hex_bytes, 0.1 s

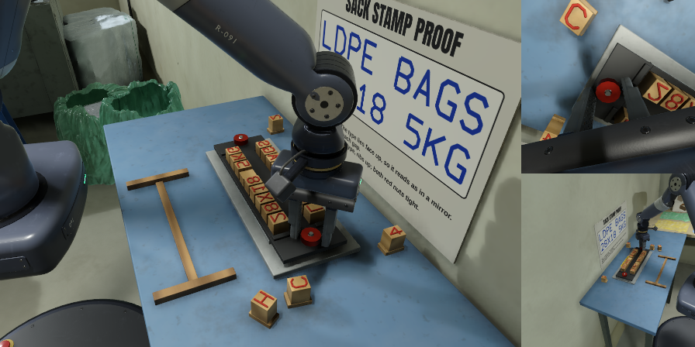R 71 413 423, 0 100 0, -94 0 35, 35. Camera 460, 0 59 81, 100 1 0

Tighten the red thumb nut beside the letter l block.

7FE7FC7FC7FE80054FAD6
